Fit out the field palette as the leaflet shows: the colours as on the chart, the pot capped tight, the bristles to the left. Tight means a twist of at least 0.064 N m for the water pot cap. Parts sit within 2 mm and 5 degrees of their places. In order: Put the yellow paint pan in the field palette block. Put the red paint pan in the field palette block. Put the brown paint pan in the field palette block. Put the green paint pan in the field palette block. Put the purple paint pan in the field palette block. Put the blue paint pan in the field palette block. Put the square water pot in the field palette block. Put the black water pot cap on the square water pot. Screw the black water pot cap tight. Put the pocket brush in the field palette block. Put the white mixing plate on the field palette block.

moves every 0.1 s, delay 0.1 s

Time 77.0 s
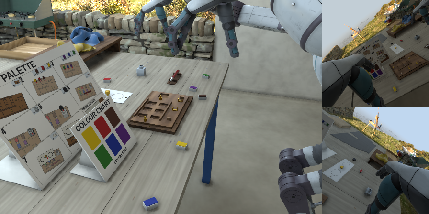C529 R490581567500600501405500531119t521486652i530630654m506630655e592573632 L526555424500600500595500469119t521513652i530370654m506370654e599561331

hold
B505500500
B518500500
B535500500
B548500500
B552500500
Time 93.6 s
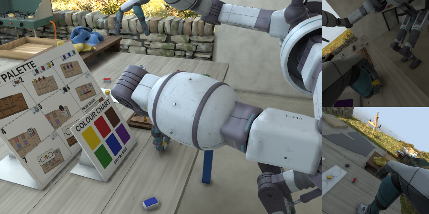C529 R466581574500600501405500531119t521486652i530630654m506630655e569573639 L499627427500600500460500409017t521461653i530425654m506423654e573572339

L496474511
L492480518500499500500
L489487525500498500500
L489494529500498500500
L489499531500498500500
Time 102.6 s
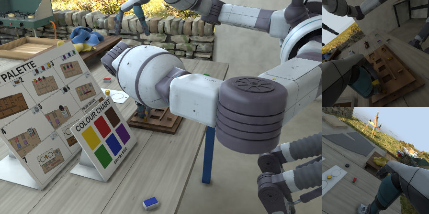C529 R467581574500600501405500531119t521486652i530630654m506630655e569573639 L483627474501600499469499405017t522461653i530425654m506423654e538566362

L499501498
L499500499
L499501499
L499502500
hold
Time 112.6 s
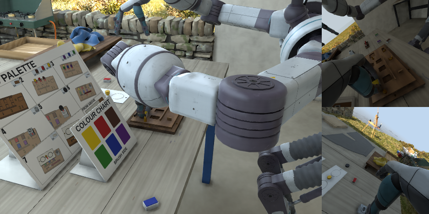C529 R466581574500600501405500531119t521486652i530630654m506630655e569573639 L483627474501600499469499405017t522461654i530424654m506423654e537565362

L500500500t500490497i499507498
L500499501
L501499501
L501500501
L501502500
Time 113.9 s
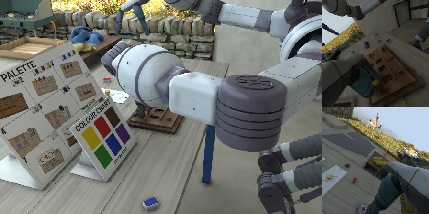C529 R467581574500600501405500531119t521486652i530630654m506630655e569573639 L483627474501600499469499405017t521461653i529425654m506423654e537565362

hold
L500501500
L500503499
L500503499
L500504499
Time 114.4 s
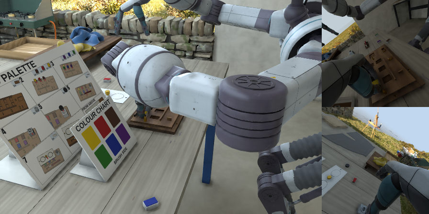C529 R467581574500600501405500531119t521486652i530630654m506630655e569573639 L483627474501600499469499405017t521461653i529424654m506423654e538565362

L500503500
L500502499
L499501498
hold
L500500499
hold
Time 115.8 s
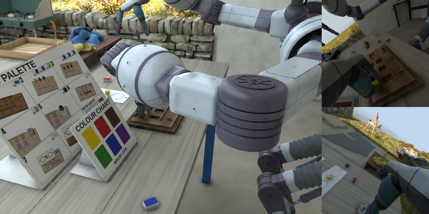C529 R466581574500600501405500531119t521486652i530630654m506630655e569573639 L483626473501600499469499405017t521461653i529424655m506423654e538565362

hold
L500501500
L500502500
hold
L500502500
hold
L500502500
hold
L500503499
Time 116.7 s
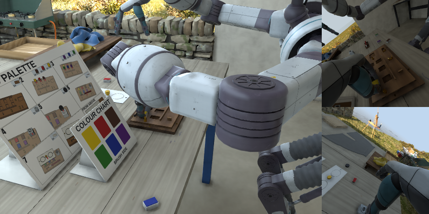C529 R467581574500600501405500531119t521486652i530630654m506630655e569573639 L483627473501600499469499405017t521461653i529424654m506423654e538565362

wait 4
L500502500
L500501500t501493498i500504499
Lt500497500i500501500m500501500
Lt500501500i500499500m500499500
hold
Lt500501500i500499500m500499500
Lt500501500i500499500m500499500
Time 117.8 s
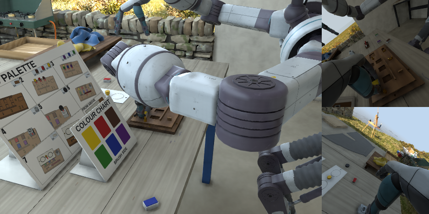C529 R467581574500600501405500531119t521486652i530630654m506630655e569573639 L483627474501600499469499405019t521462653i529423655m506422654e538565362

Lt500503500i500496500m500497500
Lt500506500i500493500m500495500
Li500493500m500497500
Lt501505500i500494500
hold
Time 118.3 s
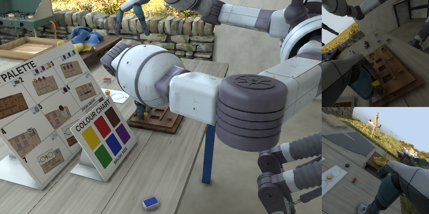C529 R467581574500600501405500531119t521486652i530630654m506630655e569573639 L483627473501600499469499405028t521466653i529418654m506418654e538565362

hold
L500500500i501498501
L500497500t500497500
L500494500t500492499i500502500m500502500
L500490500500500501500t500489498i500506498m500503499
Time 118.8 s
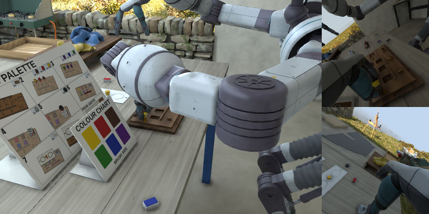C529 R466581574500600501405500531119t521486652i530630654m506630655e569573639 L483626473501600499469499405031t522467653i530414655m506418654e538565362

L500488499501501501500t500501500i500503500m500499500
L500491499
hold
hold
hold
L499500501t500498500i500504500m500503500
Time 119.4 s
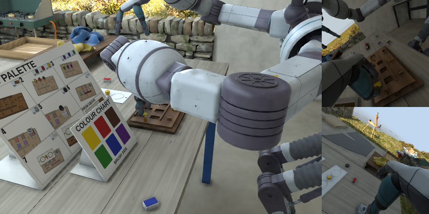C529 R466581574500600501405500531119t521486652i530630654m506630655e569573639 L483622473500600500468500405029t522466653i530417655m506417654e538564361

Lt500494500i500506500m500505500
L499501501i500506500m500505500
L499502501i500506500m500505500
L500502501t500497500i500506500m500505500
L500502501t499497500i500506499m500505500
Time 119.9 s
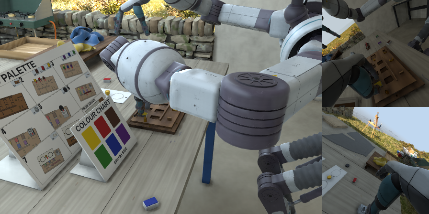C529 R466581574500600501405500531119t521486652i530630654m506630655e569573639 L483623474500600500468500405017t522461653i530424655m506423654e538564362

Lt499497500i500507499m500505500
L500501500t500496500m500505500
L500501500t500496500i500504500m500505500
L500502500t500496500i500504500m500505500
Lt500496500m500505500
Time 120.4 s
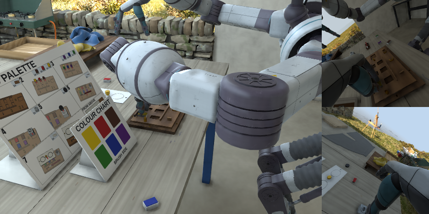C529 R466581574500600501405500531119t521486652i530630654m506630655e569573639 L483624474500600500468500405004t521456653i530433654m506431655e538564362

Lt500496500
Lt500496500
Li500499500
Lt500497499i499503499m500501499
Lt501493498i499506499m500502499
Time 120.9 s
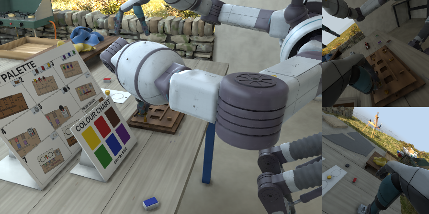C529 R466581574500600501405500531119t521486652i530630654m506630655e569573639 L483624474500600500468500405000t521451653i530435655m506436655e538564362

Lt501492497i499507498m500503499
L500501500t500498499i500503499m501500500
L500502501m500499500
hold
L499502500i500502499
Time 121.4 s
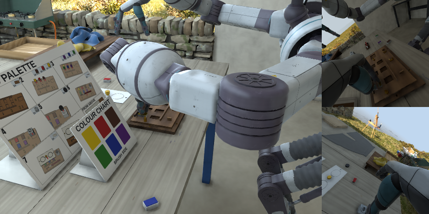C529 R466581574500600501405500531119t521486652i530630654m506630655e569573639 L483624474500600500468500405000t521451653i530436655m506437654e538564362

hold
L500502499
L501502500
L501503500
hold
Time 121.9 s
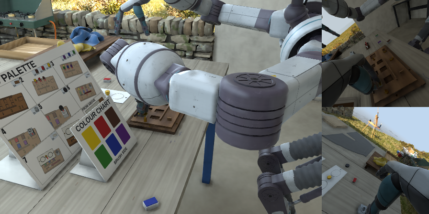C529 R467581574500600501405500531119t521486652i530630654m506630655e569573639 L483625474500600500468500405000t521451653i530436654m506437654e537564362

L500503500
L500504500
hold
L500505500i500501500
L500505499
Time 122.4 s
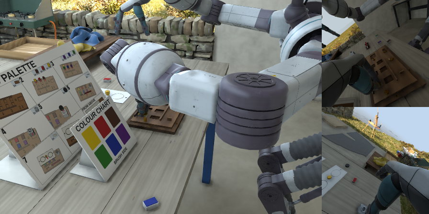C529 R467581574500600501405500531119t521486652i530630654m506630655e569573639 L483625474500600500468500405000t521451653i530437654m506437654e537564362

Lt501496499m500501500
L500506499t501492498i500503499m500502500
L500507499t502490497i500505498m500502499
L499501500500500500500t502492498m500502500
L500500499t501495499i500503499
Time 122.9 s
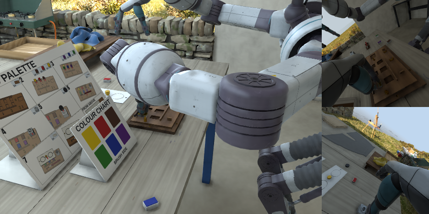C529 R467581574500600501405500531119t521486652i530630654m506630655e569573639 L483625474500600500468500405000t521451653i530437654m506438653e537564362

hold
Lt501495499m500499500
Lt501494498
L500501500t501493498
Lt502492497i499505498m500501499
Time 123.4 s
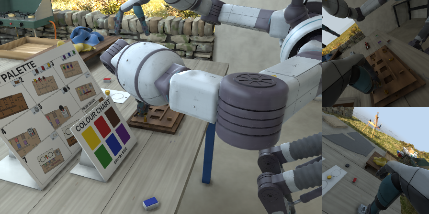C529 R467581574500600501405500531119t521486652i530630654m506630655e569573639 L483625474500600500468500405000t521450653i530437655m506437654e538564362

Lt502492497
L500498499t501495498i499503498m500499499
L500493499t501499500i500499500m500497501
L501486498t500506500i501492500m500492501
L502480495t501504500i501495500m500495501
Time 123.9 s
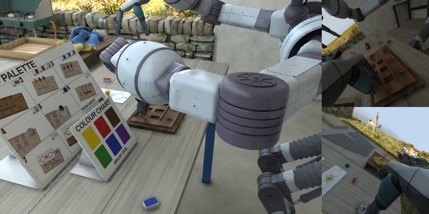C529 R466581574500600501405500531119t521486652i530630654m506630655e569573639 L483623474500600500468500405000t520450653i530435655m505436654e538564362

L505477487t501506500i500494500m500494500
L509477477
L514483466t500504500i500496500m500496500
L519489459t500502500i500498500
L523495456499500500500t500502500i500498500m500497500
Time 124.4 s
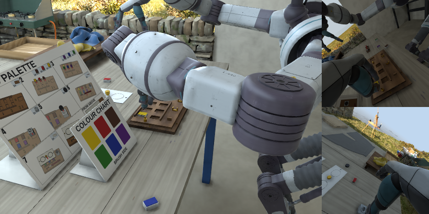C529 R466581574500600500405500531119t521486652i530630654m506630655e569573639 L487613463500600500468500405010t521457652i530427654m505428654e545563356

L524497457t500502501i500498500m500497500
L523498458t500503501i500497500m500497500
L520498458500499499500
L516498457500496499500t500502500i500498500m500498500
L512498455499492499500
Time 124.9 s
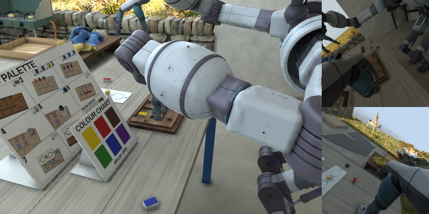C529 R466581574500600500405500531119t521486652i530630654m506630655e569573639 L498611441499600500469500405016t521460653i530424654m505424654e565568343

L507499454499488499500t500503500i500498500m500498500
L502501453500485499500t500502500
L496502451500484499500t501503500i500497500m500497500e535512488
L493502450499485500500t501501500i500498500m500498500e532508491
L491502451499485500500t500502500i500497500m500497500
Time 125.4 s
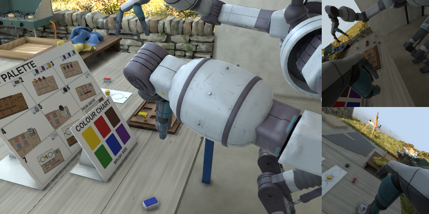C529 R467581574500600501405500531119t521486652i530630654m506630655e569573639 L499611418500600501492501400023t521464653i530421654m505421654e585576335

L491502453499484500500
L491501454500484500500t500503500i500498500m500497500
L492502453499485500500t500502500m500499500
L493503453499485500500t500503500i500498500m500498500e521506497
L493504453499485500500e521503497
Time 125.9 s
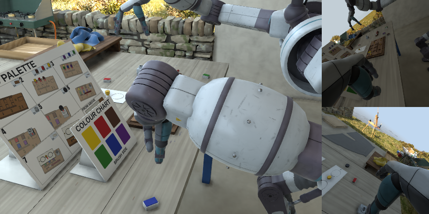C529 R466581574500600501405500531119t521486652i530630654m506630655e569573639 L495612393500600500518500402029t521466653i530418654m505417654e598580332

L494506455499485500500t500503500i500497500m500497500e518504498
L494510460499487501500t500501500i500499500m500499500e517503498
L495516473499489501500t500503500i500497500m500497500e514504499
L498519485499491500500t500502500i500499500m500499500e513502499
L499515495500494500500t500503500i500497500m500497500e507504500
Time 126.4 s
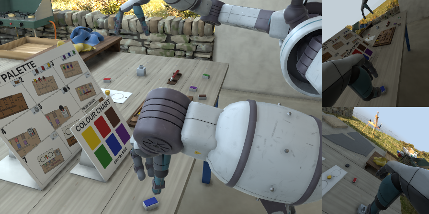C529 R466581574500600501405500531119t521486652i530630654m506630655e569573639 L492618375500600500541500409035t521470653i530414654m505414654e607582331

L501510498500497500500e505503500
L500504500500498501500e502502500
Le502500500
hold
hold
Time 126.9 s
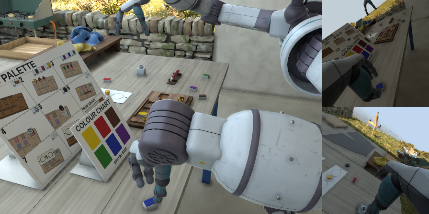C529 R466581574500600501405500531119t521486652i530630654m506630655e569573639 L492621374500600500545500411040t521472653i530412654m505412654e609583331

hold
hold
R500501499
R500502498499499499500
R501504496498499499500
R501506495497498498500e501501502
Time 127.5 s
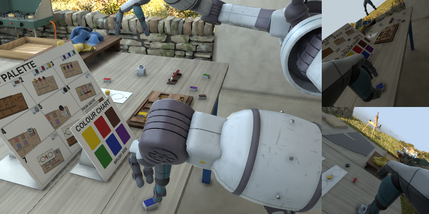C529 R467582573501600500405500530119t521486652i530630654m506630655e569573639 L492621374500600500545500411040t521472653i530412654m505412654e609583331

R501508493496498498500e501500502 Le499499499
R501509492494497497500e502500502
R502510489493497496500e503500502
R503512488492496496500e503501503
R504514486491496496500e503502503
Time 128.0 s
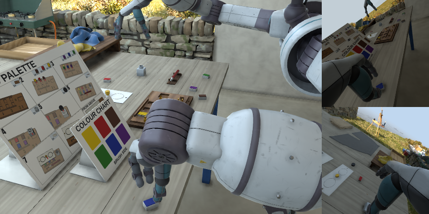C529 R467585569505600492404507526119t521486652i530630654m506630655e570573640 L492621374500600500545500411040t521472653i530412654m505412654e609582331

R504514485490496495500e503502503
R505513484489497494500e504500503
R506514483488497494500e503501503
R507513482486497494500e506501505
R507513482485497493500e507502506
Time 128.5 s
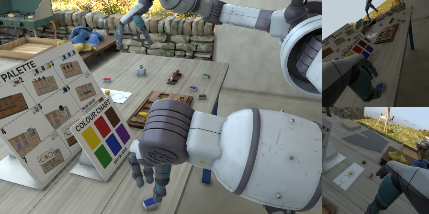C529 R470592560515596476403519517119t521486652i530630654m506630655e571573641 L492621374500600500545500411040t521472653i530412654m505412654e609582331

R508511481483498493500e506502505
R508510480482499492500e506503505
R507508480481500492500e506503505
R506505481480500491500e506502505
R506503482479502491500e507502506
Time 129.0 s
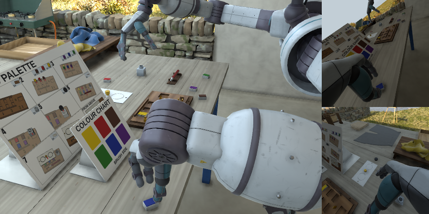C529 R475597549528583451406535506119t521486652i530630654m506630655e574574643 L492621374500600500545500411040t521472653i530412654m505412654e609582331

R504500483477503490500e507502506
R502497485477505490500e509503507
R499495488476507490500e509503507
R496492491475508489500e508503506
R492491495475510488500e508503506
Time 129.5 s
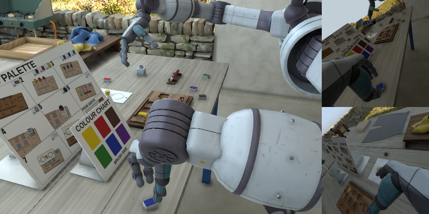C529 R476595540535554423413550495119t521486652i530630654m506630655e577575646 L492621374500600500545500411040t521472653i530412654m505412654e609582331

R487489499475512488500e508502506
R481484498474514489500e507502505
R471472489472517490500e499501499
R463462482471519491500e492499494
R457460482471520491500e488498491
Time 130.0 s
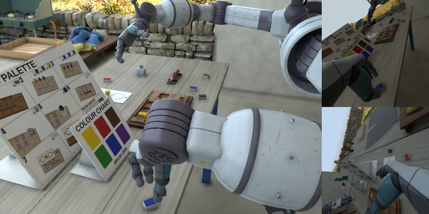C529 R468585536522508403422562487119t521486652i530630654m506630655e579575648 L492621374500600500545500411040t521472653i530412654m505412654e609582331

R454464489471522489500e487498490
R452468497471523487500e488497490
R451474505472524485500e487496489 L500500501
R451483511473525484500e487496489
R451492516474526482500e488496489
